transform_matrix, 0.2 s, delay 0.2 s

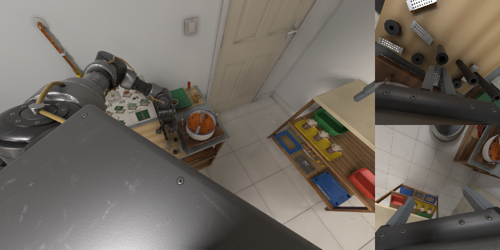R 577 -290 536, 0 0 -100, 0 100 0, 110. L 393 342 56, 0 0 -100, 22 98 0, 15. Base. Head 32 59. Camera 108 36 813, 43 27 -86, 53 -85 0
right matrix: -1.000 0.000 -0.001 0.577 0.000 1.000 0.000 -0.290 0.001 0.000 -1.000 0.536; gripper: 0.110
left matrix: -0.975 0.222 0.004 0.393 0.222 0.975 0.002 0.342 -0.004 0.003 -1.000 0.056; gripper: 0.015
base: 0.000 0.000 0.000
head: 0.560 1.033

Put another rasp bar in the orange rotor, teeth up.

right matrix: -1.000 0.000 0.000 0.577 0.000 1.000 0.000 -0.290 0.000 0.000 -1.000 0.537
left matrix: -0.967 0.256 0.000 0.406 0.256 0.967 -0.005 0.328 -0.001 -0.005 -1.000 0.135; gripper: 0.008
head: 0.558 1.033
